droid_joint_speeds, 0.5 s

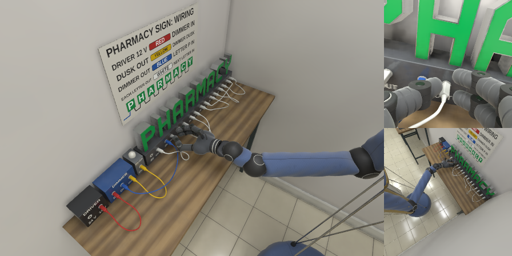R joints 4 8 -37 99 36 -26 85, 827 -33 893, 97 1 -26, 4 -99 13, 12, tips 0 -19 176, 15 15 177, -15 18 178. Torso joints 879. Base. Camera 427 470 1608, 38 -58 -72, -83 -56 1

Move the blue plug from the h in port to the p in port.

[0.01, -0.01, -0.04, 0.02, 0.10, -0.04, -0.20, 0.92, 0.000, 0.000, 0.000, 0.000, 0.000, 0.000, 0.000, 0.000, 0.000, 0.000, 0.000, 0.000, 0.000]
